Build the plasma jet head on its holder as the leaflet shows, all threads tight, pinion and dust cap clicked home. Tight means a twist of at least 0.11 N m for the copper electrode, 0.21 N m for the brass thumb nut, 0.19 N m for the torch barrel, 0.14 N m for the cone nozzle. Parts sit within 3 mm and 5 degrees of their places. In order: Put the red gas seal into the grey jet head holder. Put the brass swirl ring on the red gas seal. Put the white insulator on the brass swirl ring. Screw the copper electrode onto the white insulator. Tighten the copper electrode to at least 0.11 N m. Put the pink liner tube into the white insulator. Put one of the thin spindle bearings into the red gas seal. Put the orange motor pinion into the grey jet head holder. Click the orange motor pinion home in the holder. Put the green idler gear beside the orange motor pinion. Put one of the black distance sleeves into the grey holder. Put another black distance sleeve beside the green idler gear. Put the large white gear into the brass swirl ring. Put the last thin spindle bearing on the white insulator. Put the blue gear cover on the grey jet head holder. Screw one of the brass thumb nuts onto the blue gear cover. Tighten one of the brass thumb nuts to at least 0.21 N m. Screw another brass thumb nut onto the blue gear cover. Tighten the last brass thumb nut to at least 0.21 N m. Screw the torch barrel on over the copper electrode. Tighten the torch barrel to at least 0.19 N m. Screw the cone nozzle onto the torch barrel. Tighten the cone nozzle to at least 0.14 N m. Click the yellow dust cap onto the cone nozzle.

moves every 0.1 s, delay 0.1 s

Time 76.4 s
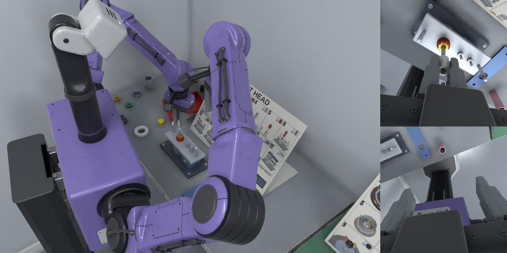C544 R519642404500600500540500408094e514611324 L492710476500600500584500446016e427624518

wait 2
L499501500
L499503499
L499505499
L499507499
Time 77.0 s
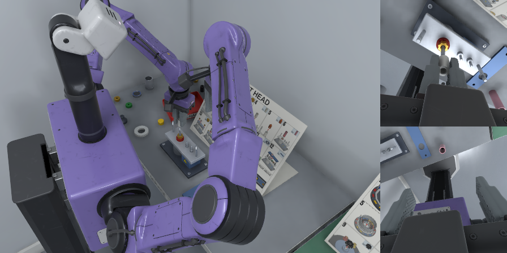C544 R519642404500600500540500408094e514611324 L492711476500600500584500446016e427624518

L499509499
L499512500
L499518500
L500524500e511508504
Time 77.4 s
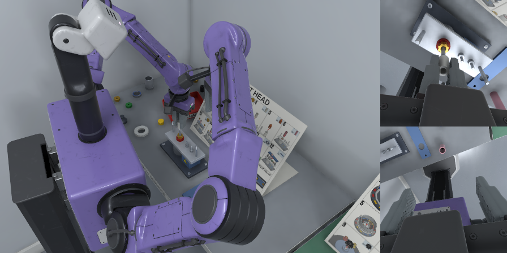C544 R519642404500600500540500408094e514611324 L492714476500600500584500446016e429624518

L500526500
L500523500
L500515500
hold
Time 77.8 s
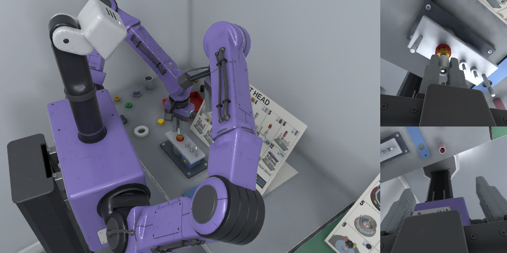C544 R519642404500600500540500408094e514611324 L492722476500600500584500446016e433626519

hold
hold
hold
L500501500
L500501500500500500516
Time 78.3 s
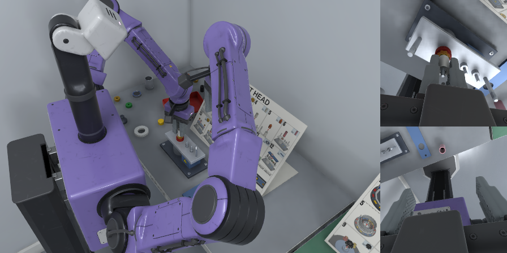C544 R519642404500600500540500408094e514611324 L492723476500600500584500446016e433627519

hold
hold
hold
L500497500
L500486500
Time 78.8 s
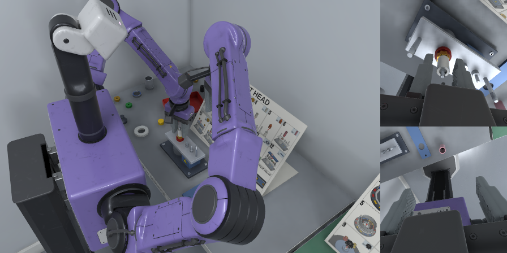C544 R519642404500600500540500408094e514611324 L492722476500600500584500446032e433627519

L501473502e485494499
L503461508500498500500e477494500
L506455518500496500500
L511460533500495500500
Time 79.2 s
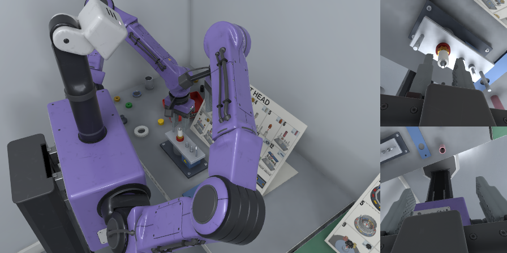C544 R519642404500600500540500408094e514611324 L493711479500600500585500448032e427625519

L516469547500494500500
L520478558500494501500e488509506
L522482563500494501500e494510506
L522484566500494501500e499509506
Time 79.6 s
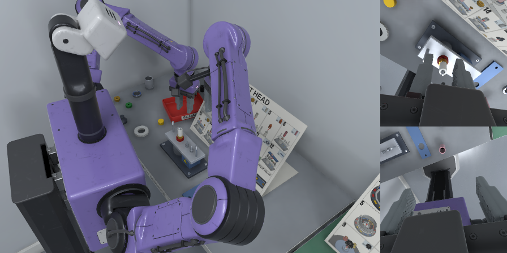C544 R519642404500600500540500408094e514611324 L500703497500600499589500454032e422627520

L522485567500494500500e503506504
L522486567501494500500e508504503
L523488567501493500500e513504502
L523496567501493500500e519506502
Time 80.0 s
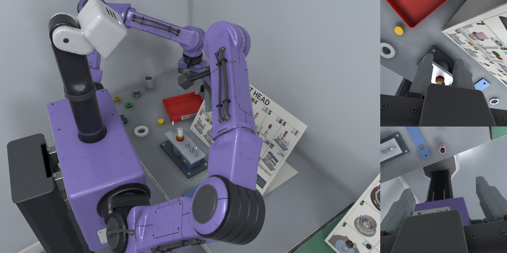C544 R519642404500600500540500408094e514611324 L506699515500600499591500459032e424629522

L523507566501493500500e523509503
L521521563501494500500
L520531560501494500500
L519538558501494500500
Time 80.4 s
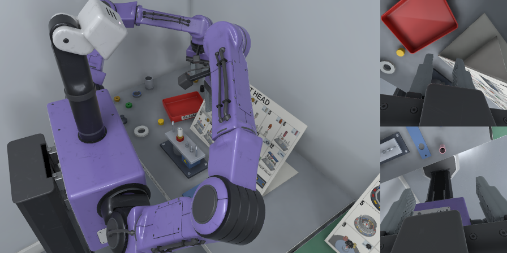C544 R519642404500600500540500408094e514611324 L514705537499600499594500466032e432632523

L519542556501493499500
L518548551502493499500
L516554545502493499500e533532502
L514558539502494500500e533537501
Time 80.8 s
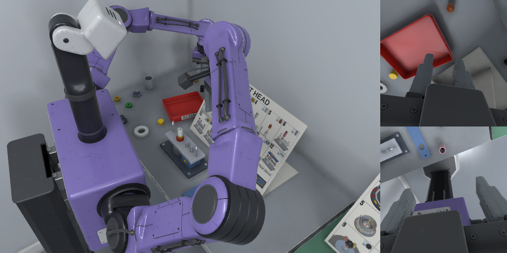C544 R519642404500600500540500408094e514611324 L519717551499600499596500473032e443640523

L511558534501494500500
L510551528501495499500
L507542522501496499500
L505527514
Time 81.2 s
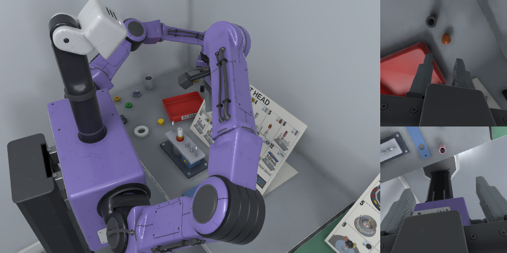C544 R519642404500600500540500408094e514611324 L522733561499600499598501478032e452651523

hold
L502506502
hold
L500501500
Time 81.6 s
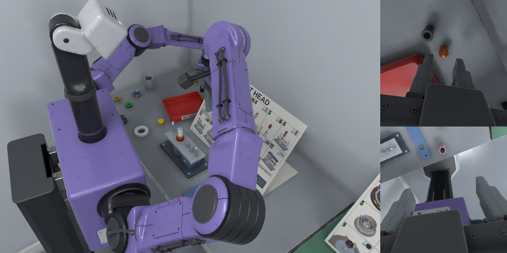C544 R519642404500600500540500408094e514611324 L523737562500600500598500479032e454654522

hold
L500502500
L500508501
L500515501
L500523501
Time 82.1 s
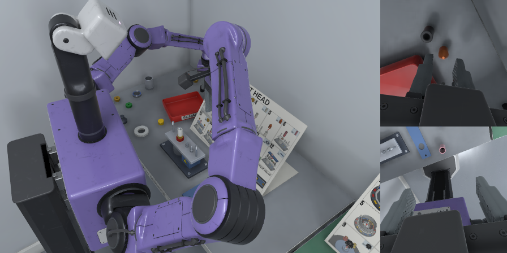C544 R519642404500600500540500408094e514611324 L523739562500600500598500479032e455655522

L500526500
L500524500
L500519500
L499513500
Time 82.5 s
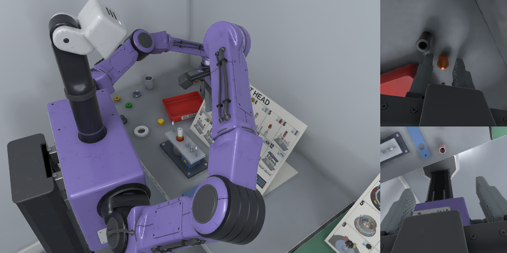C544 R519642404500600500540500408094e514611324 L523747563500600500598500479032e457659522

L500506500
hold
hold
hold
L500500500500500500468
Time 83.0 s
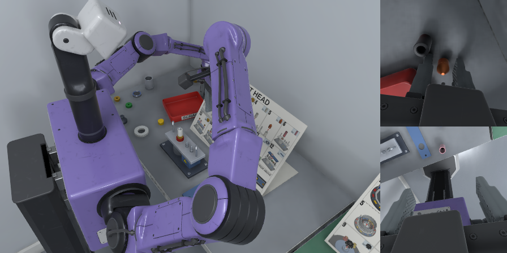C544 R519642404500600500540500408094e514611324 L523748563500600500598500479032e457660522

hold
hold
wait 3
L499492498
L498479495
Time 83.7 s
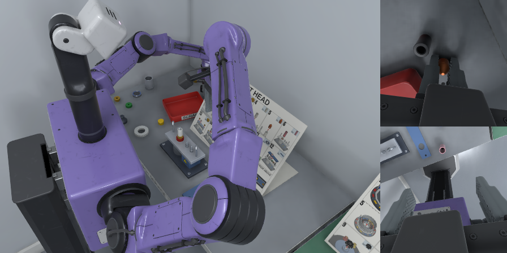C544 R519642404500600500540500408094e514611324 L523748562500600500598500479017e457660522

L496462490e482473506
L494447483e475464506
L492437477e470460505
L491432473e469459502
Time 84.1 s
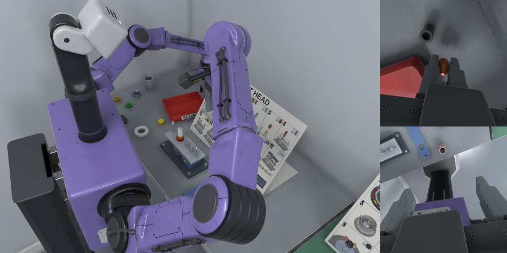C544 R519642404500600500540500408094e514611324 L522737559500600500598500479017e450649524

L489434469e468461500
L487441462e467465498
L484451454
L480460445
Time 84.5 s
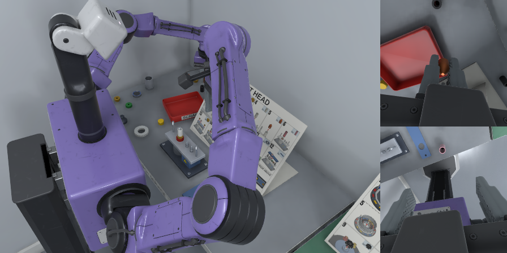C544 R519642404500600500540500408094e514611324 L518715548501600501598499479017e440638523

L478466438
L476471434e467478495
L476478431e471482495
L475487429e475486495
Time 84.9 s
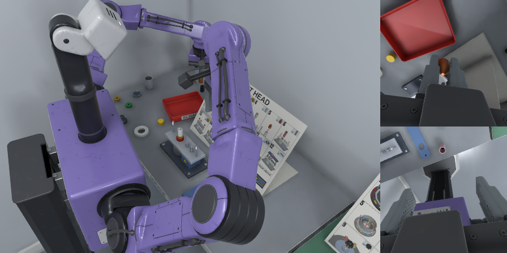C544 R519642404500600500540500408094e514611324 L511706531501600501598499479017e429630522

L475496428e480487494
L474501428e485487493
L474503428e490486492
L474504427e494485490
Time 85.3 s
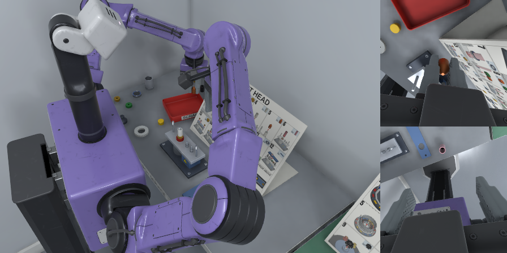C544 R519642404500600500540500408094e514611324 L504704508500600501598500479017e423626520

L475505428e500484489
L475507430e505483487
L478512439e510485489
L483520453e514490492
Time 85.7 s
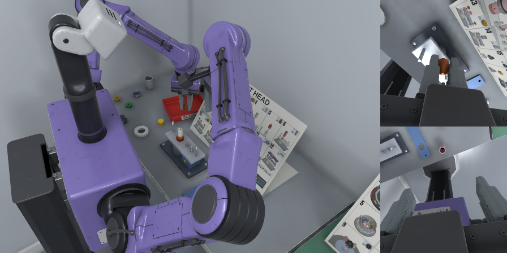C544 R519642404500600500540500408094e514611324 L496706486500600501598500479017e424621516

L489521470
L494515484
hold
hold
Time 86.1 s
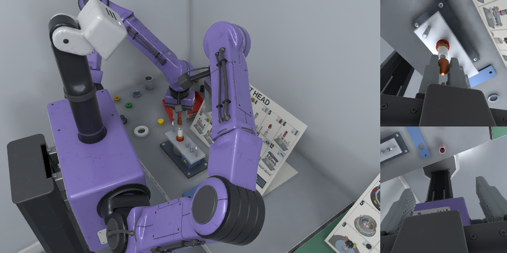C544 R519642404500600500540500408094e514611324 L493711477500600500598500479017e428619515

hold
hold
hold
L500503500
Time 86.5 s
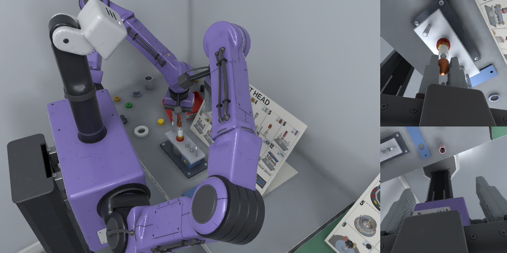C544 R519642404500600500540500408094e514611324 L492712476500600500598500479017e428619515

L500506500
L500508500
L500508500
L500509500
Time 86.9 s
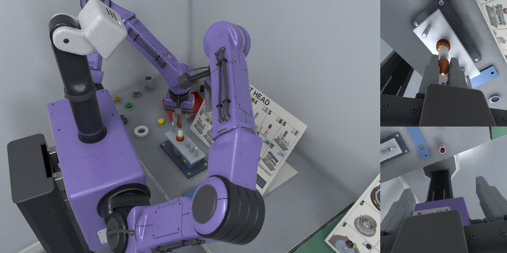C544 R519642404500600500540500408094e514611324 L492714476500600500598500479017e429620515

L500510499500503500500
L499508499500522500500e503512509
L500505499500543500500e500520515
L500502499500559500500e497526519
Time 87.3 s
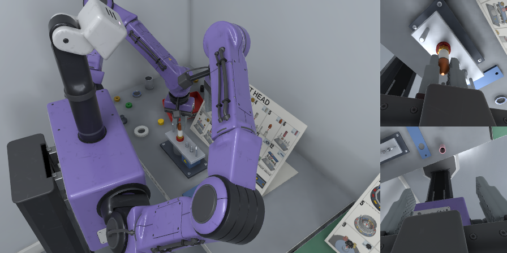C544 R519642404500600500540500408094e514611324 L492716477500600500592500462017e430622517

L500502499499567500500
L500502499499570500500
L499502499499572500500e498525514
L499502499500572500500
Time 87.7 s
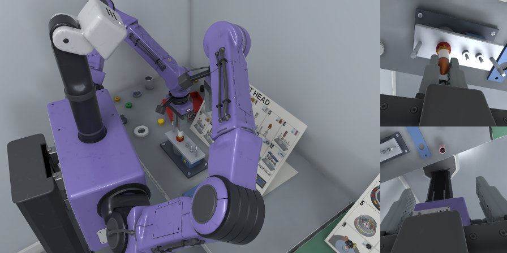C544 R519642404500600500540500408094e514611324 L492716476500600500543500410017e429630522

L499502499500572500500e498525513
L499502500500572500500
L499502500500573500500
L499502500500573501500e499520509
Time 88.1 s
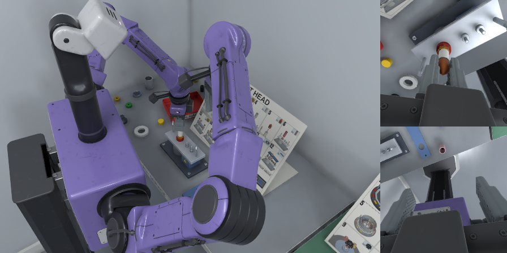C544 R519642404500600500540500408094e514611324 L493716476500600500467500406017e429636525

L499502500500573501500
L499502500500572501500
L499502501500572500500
L499502501500572500500e499516505
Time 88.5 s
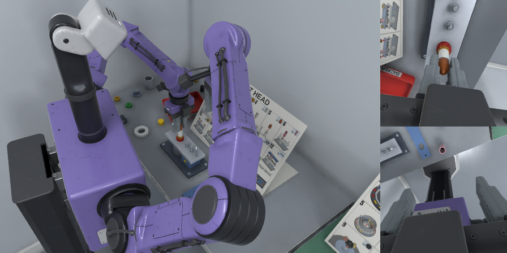C544 R519642404500600500540500408094e514611324 L492716476500600500406500466017e428641527

L500502501500572500500
L500502501500572501500
L500502501500572500500e500516504
L500501501500573500500
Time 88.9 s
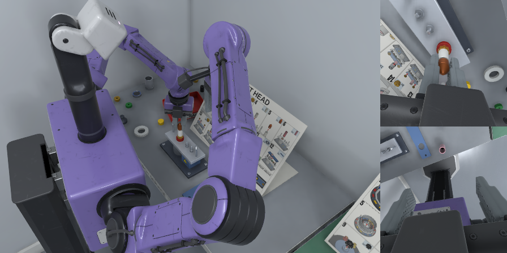C544 R519642404500600500540500408094e514611324 L492716476500600500405500533017e428646528

L500501501500573500500
L500501501500573500500
L501501501500572500500
L501501501500572500500e501512502
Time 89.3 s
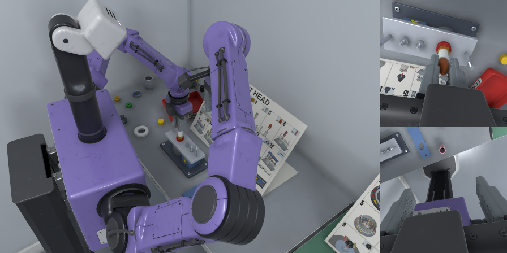C544 R519642404500600500540500408094e514611324 L492716476500600500465500594017e428649529

L501501501500572500500
L501501500500572500500
L501501500500569500500
L501501500500551500500
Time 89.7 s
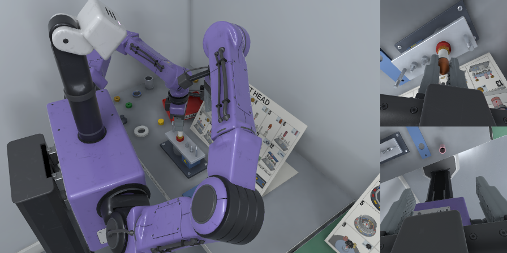C544 R519642404500600500540500408094e514611324 L492716476500600500539500592017e428652530

hold
hold
hold
hold
